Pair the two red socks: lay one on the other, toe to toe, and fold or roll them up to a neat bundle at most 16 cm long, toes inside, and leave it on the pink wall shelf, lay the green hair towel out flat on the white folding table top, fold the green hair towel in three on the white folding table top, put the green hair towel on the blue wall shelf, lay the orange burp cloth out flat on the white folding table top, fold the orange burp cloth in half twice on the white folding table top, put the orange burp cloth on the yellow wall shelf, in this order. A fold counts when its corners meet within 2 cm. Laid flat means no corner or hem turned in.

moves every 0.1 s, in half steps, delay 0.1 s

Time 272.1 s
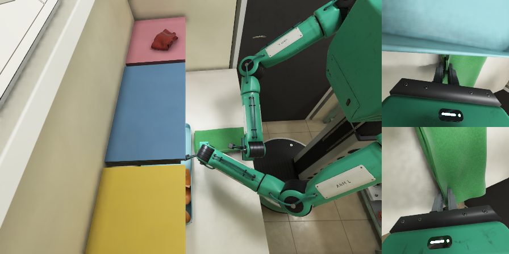C560 R551757361493590542501458591012e559673425 L497757357492591542498458591012e578688285

R503500503500500500495 L503500503500500500495
hold
hold
hold
hold
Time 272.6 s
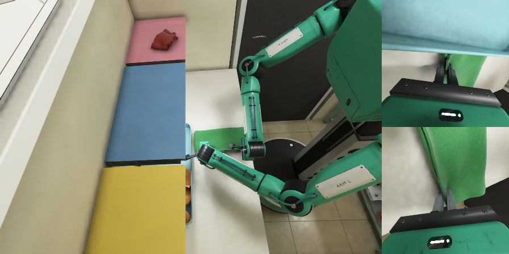C560 R551757361493590542501458591009e559673425 L498757358492590542498458591009e578688285

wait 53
R501486504498500498500e492488508 L503486503498500500500
R502470508496500499500 L502470508496500501500
R501460512494500501500 L503460512
R503458514494502501500 L503456516496500499500
R503454516496500499500 L503452516494500499500
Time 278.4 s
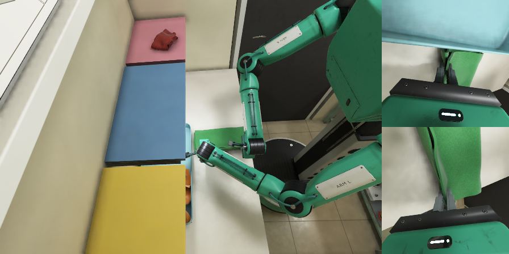C560 R550752362493591540501460592008e557671428 L498752359492591541498459591007e578687284

R503452516496500499500 L502452518494500501500
R502452518496500501500 L502452520496498501500
R501450522496498501500e485474534 L501450524496498501500
R500448529 L500446529498498498500
R501446531498498498500 L500444529498498498500
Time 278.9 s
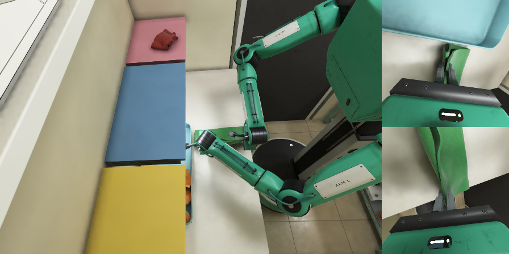C560 R551740367493593536501464593008e554666437 L498740363492593536497463593007e574684284

R499446531498498498500 L501446524496498501500
R501446531498496500500 L500444518496496501500
R501446531502486502500e484462530 L502446508500486500500e489486494
R497448531506478501500e474442520 L503446495506476501500
R492448530508472500500e468428513 L502448483509472502500
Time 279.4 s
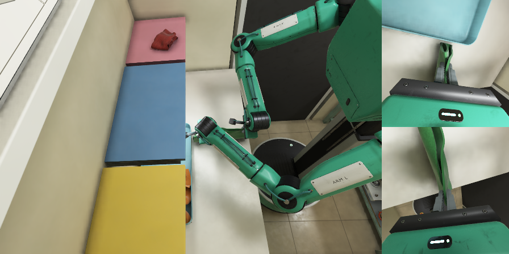C560 R550726375491594534496465594008e550659447 L497726369490594534493465594007e570681286

R490448529508472500500 L501448477507472503500
R488448529509470502500e482440518 L503450475506472501500
R484448530507470503500e479428517 L502448473506470501500
R482448531506472501500e478416513 L504448472507470503500
R483450526508474500500 L504450472507472503500
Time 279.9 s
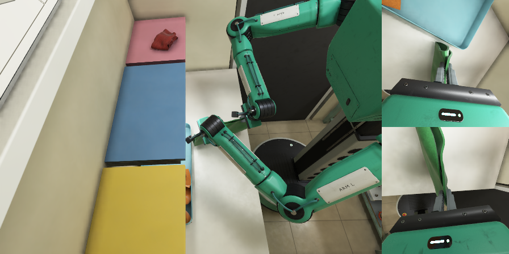C560 R546713382480591536473459587008e544641451 L497713363480591536470459586007e574681279

R489466515506482501500 L502466483504482501500
hold
R502498502
hold
L502498500
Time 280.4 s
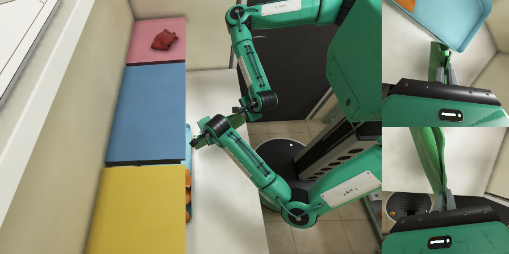C560 R544706386475590537462456582008e542632453 L498707359474590536459456580007e575681276

hold
L503498497
R504498499 L503498497
hold
hold
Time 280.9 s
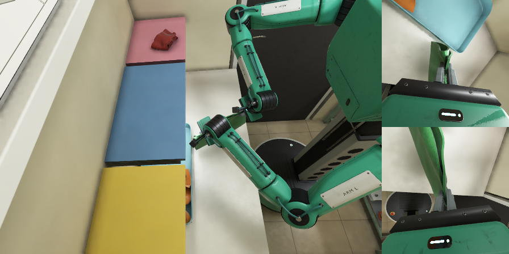C560 R544706385475590537463456582008e542632453 L498707359474590536459456580007e575681275

hold
hold
hold
hold
hold
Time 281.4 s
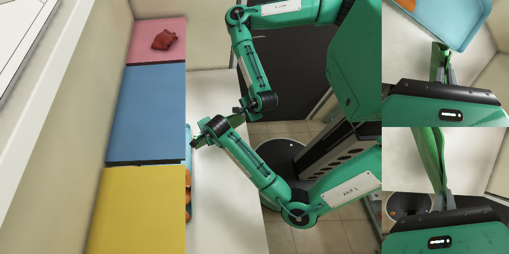C560 R544706385475590537463456582008e542632453 L498707359474590536459456580007e575681275

hold
hold
hold
hold
hold
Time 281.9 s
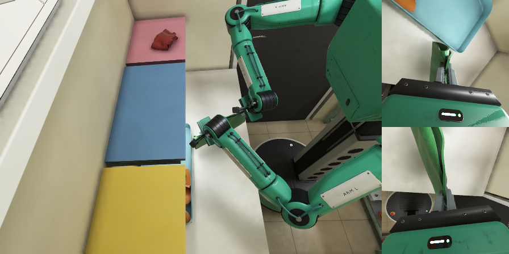C560 R544706385475590537463456582008e542632453 L498707359474590536459456580007e575681275

hold
hold
hold
hold
hold
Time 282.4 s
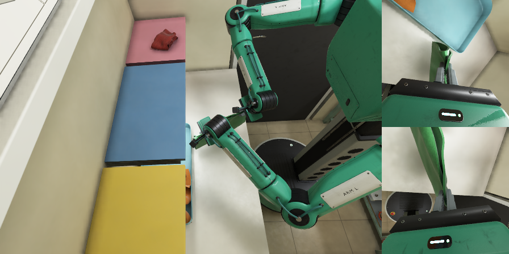C560 R544706385475590537463456582008e542632453 L498707359474590536459456580007e575681275

R494476510505486503500 L504474491505486505500
R484452518508474508500 L508450482510474510500
R478436521511468512500 L513436475511468512500
R478436521513468511500e496436511 L517436474511468512500
R474436520513468511500 L519436473511468512500
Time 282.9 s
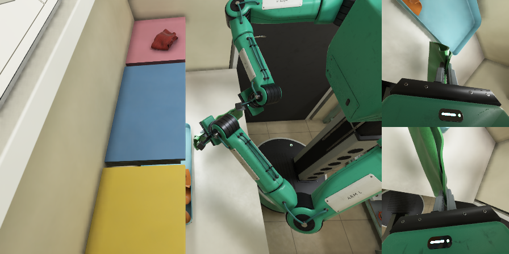C560 R540697389463586536452449571008e541625455 L499697355462586535449449569007e579683272

R469434519513468511500 L521434475511468512500
R469434519513468511500 L521436477510468510500
R469432519513468511500 L520432477511468512500
R469432517510468510500 L520434479511468512500
R471432515510470510500e515434529 L518432482511468512500e495504503
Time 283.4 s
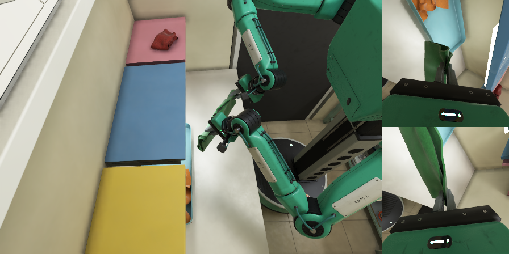C560 R532680393445577532440437549008e542608460 L504680348444577530438437548007e584684268

R472432510511470512500 L515430484511468512500
R473432508513470511500 L509432486510468510500
R475428506509474512500 L506430490507474511500
R475428506507480511500e523448532 L505428495505480511500
R477424505504484509500 L503424495503484512500e462478521
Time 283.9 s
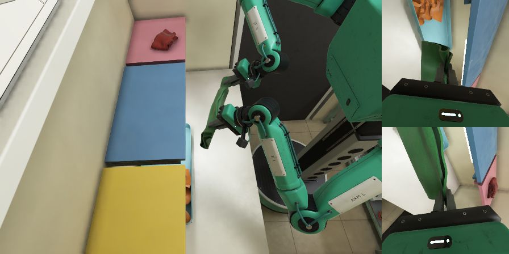C560 R524663395431569522437428528008e546593468 L507663345430569520436428526007e581685272

R479420505502484510500 L501422496502484510500
R478418503503484512500 L501418496502484510500
R479420505503484512500e530456532 L503420495502484510500
R476422503505484511500 L503422495503482512500
R476424501505484511500 L505426495503482512500
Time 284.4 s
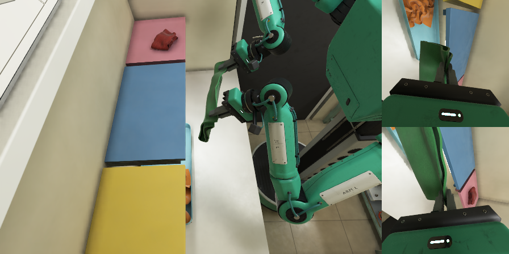C560 R518642396423562513440422517008e554580476 L507643343422562511439422515007e571678278

R476430501503484512500 L505432497502484510500e458464524
R472434502503484512500 L503434497500484510500
R467444501504484509500 L502442498503484512500
R465450500504486509500 L500450498503484512500
R459458499502490508500e514492515 L491458498502488508500
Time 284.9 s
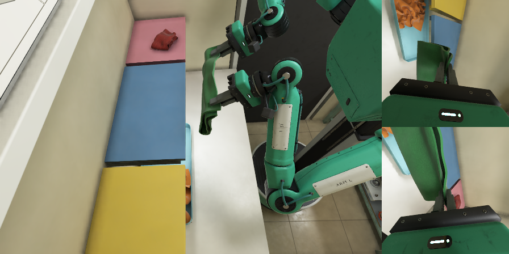C560 R509626397416555503446416507008e561574484 L507626343416554500446416505007e561669284

R451464499 L481464498
R440468499501498504500 L460468497500498502500e482472502
R434468498501498504500 L442470497500498502500
R424470499e494502493 L425472496501498504500
R418472500500498502500 L416472498501498504500
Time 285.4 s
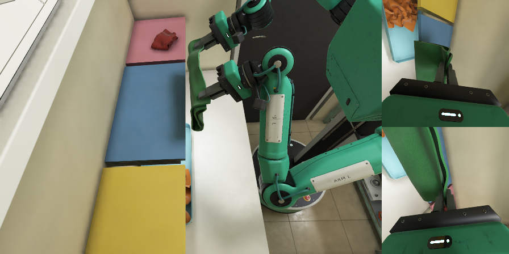C560 R494617396414552500448414504008e563573485 L497618342415552496448415502007e556662287

R416478500500498502500 L412476499e483470506
R418480500501498504500 L409478498499498504500
R420486499501498504500e481510478 L413486497
R424490499 L418492498
R428496498500498502500 L426494498e488476511
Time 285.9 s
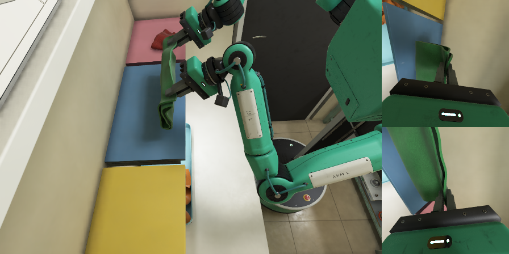C560 R472613396414550499450414503008e559574481 L473613342414550495449414502007e551654290

R432500499500498500500 L430496497502500500500
R434504498 L434500496
R434506498500500498500e476516464 L436506496500500500500
R434510498 L436510496
R436512498 L434512496500500498500e489476515
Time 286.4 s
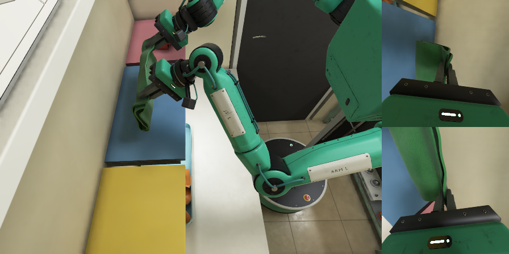C560 R453614396414552498448414503008e554577474 L455614342414551495448414501007e548649293

R438516497500500498500 L434516498
R440516499 L440518499
R463512500 L465512498
L489502498
hold
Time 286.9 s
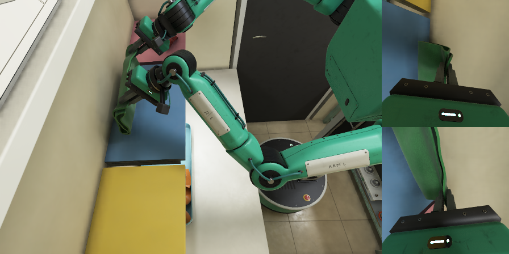C560 R439618395415553498447415503008e549582466 L440618341415553495447415501007e546644297

L506496499
R504498499 L503498497500498500500
hold
hold
hold
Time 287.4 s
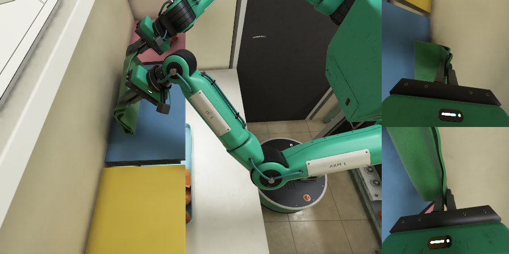C560 R439618395415553498447415503008e549582466 L441618341415553494447415501007e546644297

hold
hold
L504498499
hold
hold
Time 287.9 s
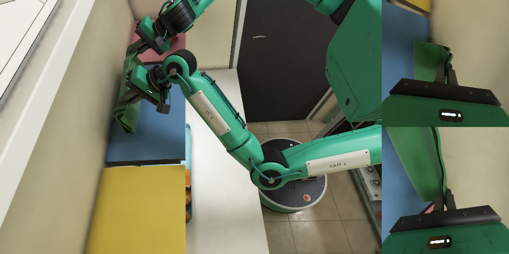C560 R439618395415553498447415503008e549582466 L441618341415553494447415501007e546644297

hold
hold
hold
R531488501e506488507 L531488501
R558478501 L558480501
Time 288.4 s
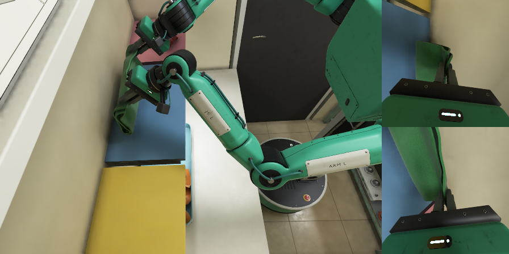C560 R439618395415553498447415503008e549582466 L441618341415553494447415501007e546644297

R572474502 L574476502e506512482
R573480504 L574480502
R570486503 L572486500
R568490501e518484525 L570492503
R570494503 L570496501
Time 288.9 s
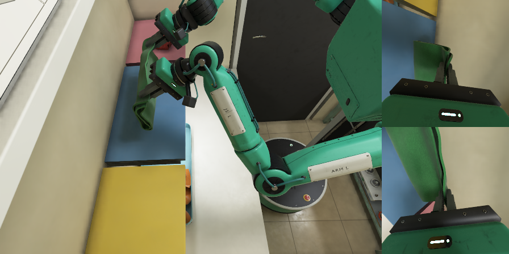C560 R457613396415552497448415503008e554577475 L459613342415552494448415501007e548648293

R575494504 L574496500
R579500505 L580500501e510520488
R583502504500502500500 L583502504500502500500
R585508504e519490520 L589508505
R587512505502502500500 L593514506
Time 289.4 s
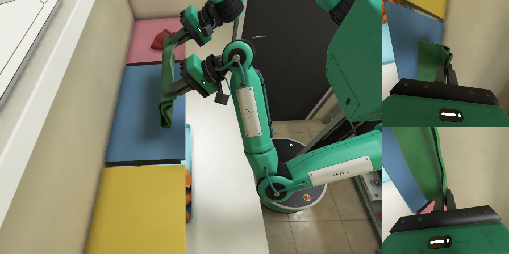C560 R477613398415552498448415504008e560574483 L478614344415552496448415502007e551654291

R587518505502502500500 L597518505500500498500e515530495
R587522505 L595524505500502498500
R583526504500504500500 L585526504
R577528503e506500507 L572528502e514518480
R568530501 L554530502500502500500e512510473
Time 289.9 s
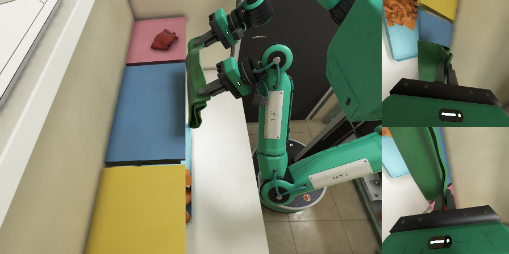C560 R498619399415552500448415505008e564573489 L501619346415552497448415503007e555662290

R560530501502504498500 L537530502500502498500
R551536499501508494500 L521536502501508494500e518520482
R545542498498512492500 L511540502498512492500
R538550498498516490500 L504550501498516490500
R536556496498518490500 L504558501498516490500
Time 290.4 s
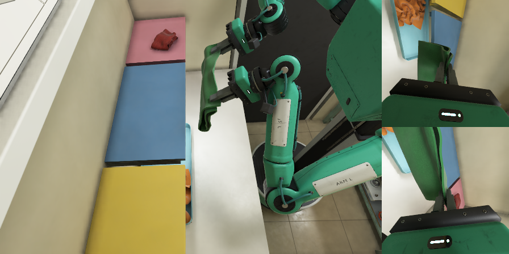C560 R512629400417556505445417509008e563574487 L507629347417555502445417507007e559666284

R534564497498516490500 L504564501498516490500
R534570497497516488500e468528468 L504568501498516490500e536534469
R532574497497516488500 L505574503497516488500
R531574493497516488500 L503576503497516488500
R530576495497516488500 L503576503498516490500e543528470
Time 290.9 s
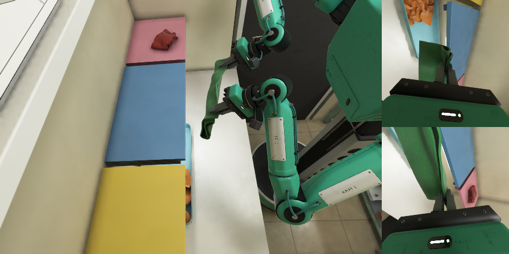C560 R520647399424563515439423519008e555580479 L508647347424563512439423517007e569675277

R530576495498516490500 L503576503498516490500
R530574495498516490500e472546467 L505574503498516490500
R532572497496518491500 L503570505498518490500
R534568495493524489500 L501566506493522489500e525508474
R535566492492528490500 L498564511492528490500
